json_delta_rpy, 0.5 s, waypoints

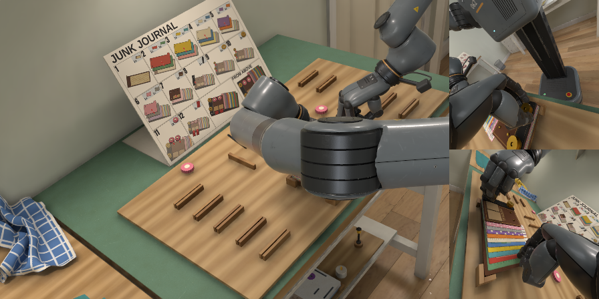R 462 -67 847, 13 9 -99, 78 61 16, 0, tips 23 42 81, 24 49 124, 6 43 75, -13 40 67. L 442 124 872, 0 0 -100, 78 62 0, 21, tips 17 -27 124, 25 -64 125, 6 -64 125, -13 -40 60. Base. Camera 117 865 1581, 49 -63 -61, -84 -52 -14

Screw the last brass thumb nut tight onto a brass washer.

{"right": {"position": {"x": 0.3, "y": -0.2, "z": -1.1}, "thumb": {"thumb_x": 0.4, "thumb_y": 2.0, "thumb_z": -0.9}, "index": {"index_x": 0.0, "index_y": 0.1, "index_z": -1.0}, "middle": {"middle_x": 0.0, "middle_y": 0.0, "middle_z": -0.1}, "ring": {"ring_x": 0.4, "ring_y": 0.0, "ring_z": 0.8}}, "left": {"position": {"x": 0.9, "y": 0.1, "z": -1.3}, "rotation": {"roll": 0.1, "pitch": 0.0, "yaw": -36.1}, "grip": 0.06, "thumb": {"thumb_x": 1.1, "thumb_y": -19.2, "thumb_z": -5.2}, "index": {"index_x": -1.0, "index_y": 8.0, "index_z": -2.0}, "middle": {"middle_x": 0.0, "middle_y": 8.1, "middle_z": -3.1}, "ring": {"ring_x": -0.1, "ring_y": -1.8, "ring_z": -2.9}}, "base": {"forward": 0.1, "left": 0.0, "turn_left": 0.0}}
